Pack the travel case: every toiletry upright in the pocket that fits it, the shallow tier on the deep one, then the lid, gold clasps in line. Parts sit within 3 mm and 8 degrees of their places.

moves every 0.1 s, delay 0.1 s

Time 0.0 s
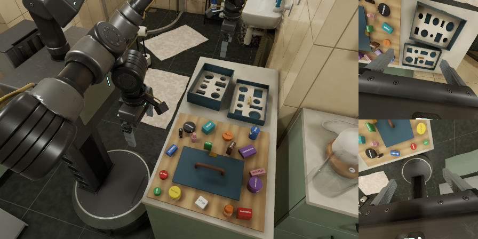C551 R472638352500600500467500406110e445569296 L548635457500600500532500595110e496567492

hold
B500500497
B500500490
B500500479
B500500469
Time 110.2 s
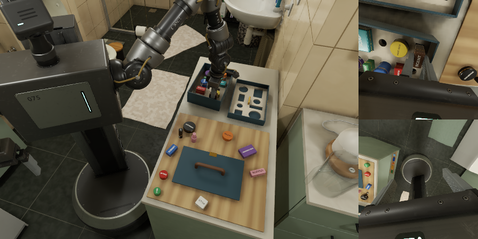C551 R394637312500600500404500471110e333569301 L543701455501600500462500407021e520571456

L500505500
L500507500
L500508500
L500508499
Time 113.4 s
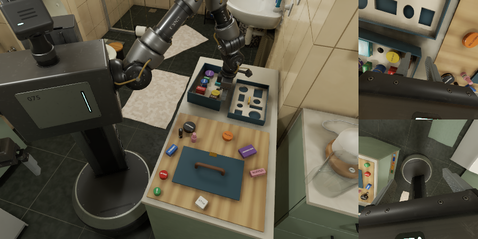C551 R394637312500600500404500471110e333569301 L553692445500600500472500404035e521567449

L530501456500492500500
L528500455500492500500
L526499454500492499500
L525498452499492499500
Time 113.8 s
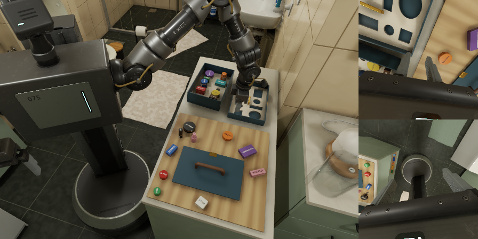C551 R394637312500600500404500471110e333569301 L567693425500600501484501401035e529571440

L521498450499492500500
L517498449500492500500
L515499449500492500500
L513499449500492499500
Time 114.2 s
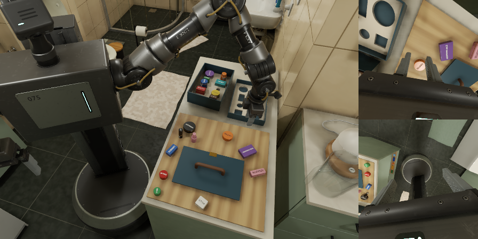C551 R394637312500600500404500471110e333569301 L576692404500600501496501400035e536576430

L509499449500492500500e512509469
L507498448500492500500e509508466
L505499447499492500500e508509465
L502501447499492499500
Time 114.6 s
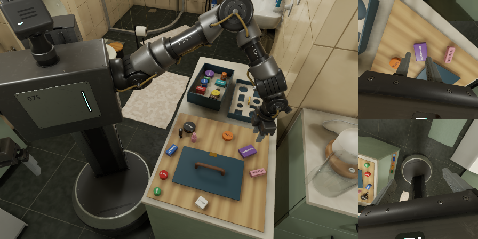C551 R394637312500600500404500471110e333569301 L580692382500600501508501400035e541580417

L500502451499492499500
L498504455500492500500
L498507462500492500500
L498511470499494500500
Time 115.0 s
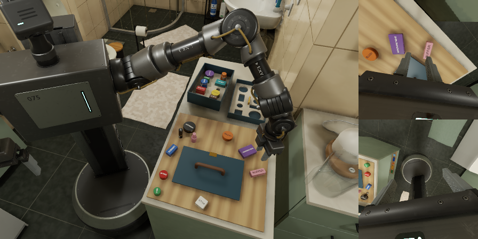C551 R394637312500600500404500471110e333569301 L580693362500600501520501402035e544584403

L499516482499496500500
L500519491
L500522498
L500523500
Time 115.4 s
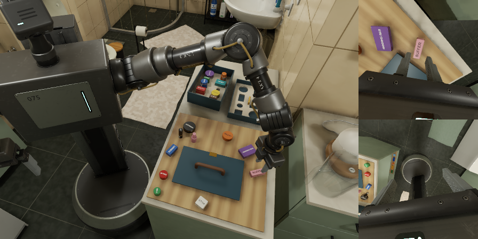C551 R394637312500600500404500471110e333569301 L580700356500600500525500403035e545590395

L500523501
L500522501
L500519500
L501515499
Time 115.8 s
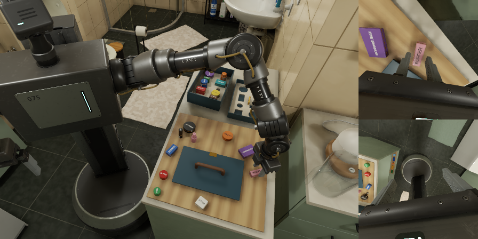C551 R394637312500600500404500471110e333569301 L580708356500600500525500403035e548596393

L501509499
L500504500
L500501500500499500500
hold
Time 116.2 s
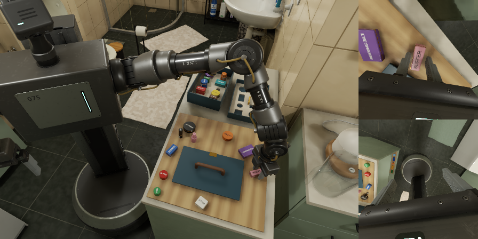C551 R394637312500600500404500471110e333569301 L580713355500600500525500403035e549599392

hold
hold
L500500500500500500465
hold
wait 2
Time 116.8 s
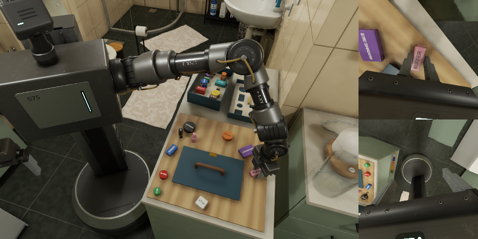C551 R394637312500600500404500471110e333569301 L580713355500600500526500403022e549599392

hold
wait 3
L499496501
L499492501
L499484501
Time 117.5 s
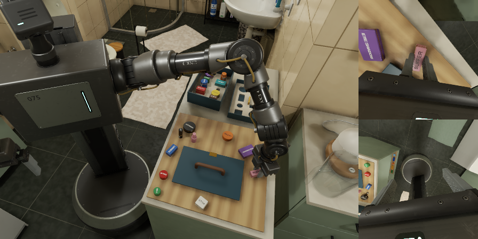C551 R394637312500600500404500471110e333569301 L580712356500600500526500403021e548599392

L500477500
L500472500
L499472501
L500479502500501500500
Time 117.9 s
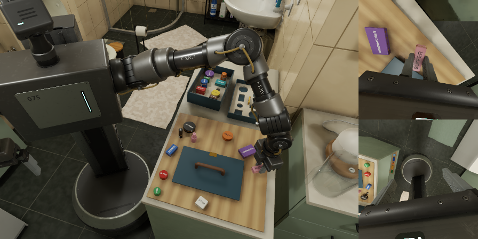C551 R394637312500600500404500471110e333569301 L580704356500600500526500403021e547593394

L503488505500502500500
L507495511500503500500
L512498518500505500500
L516500528500506500500
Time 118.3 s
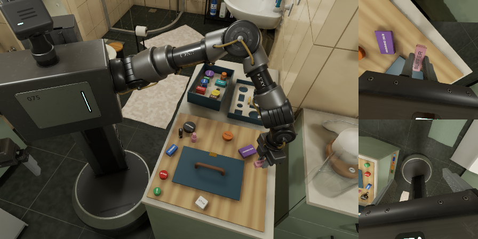C551 R394637312500600500404500471110e333569301 L582698359500600500522500403021e546589397

L518501536500507500500
L518502542500508500500e501499521
L518501545501508500500e501499522
L516499547501508499500e500498524
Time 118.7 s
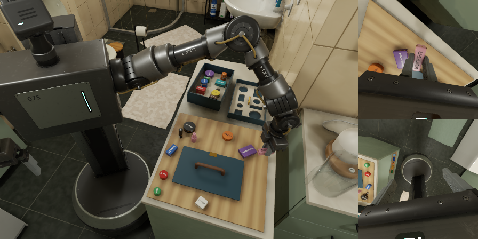C551 R394637312500600500404500471110e333569301 L589699374500600500512500401021e547590405

L514499548500508499500e499497525
L512500549500507500500
L512500549500507500500
L512501549501508500500
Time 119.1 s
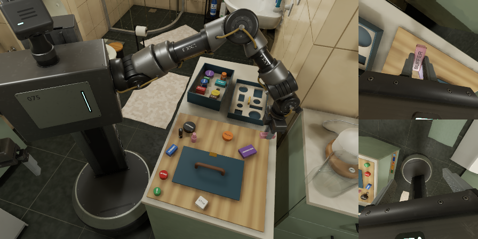C551 R394637312500600500404500471110e333569301 L595698394500600500501500400021e546589416

L512502551501508500500
L509501552500508500500
L506500552500508500500
L502500552500508500500
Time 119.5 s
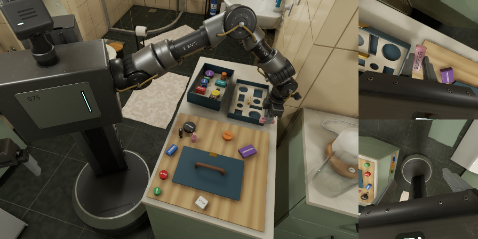C551 R394637312500600500404500471110e333569301 L599699416500600500489500401021e546590425

L501500551500507499500
L498500548500507499500
L496499544501507500500
L496499536501507500500
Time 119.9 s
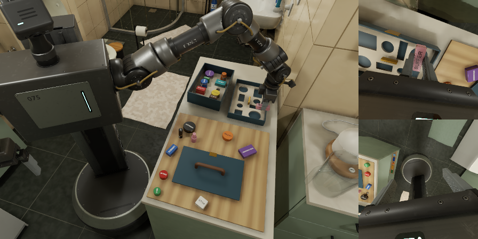C551 R394637312500600500404500471110e333569301 L599699437501600500478500402021e544590433

L497500527500506500500
L497502517500504500500
L498504509500502500500
L498510503
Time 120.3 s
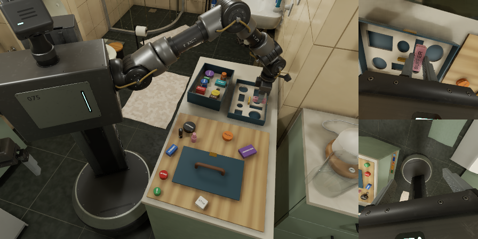C551 R394637312500600500404500471110e333569301 L598699446501600500471500404021e543590438

L498517500
L499521499
L500520499
L500515499
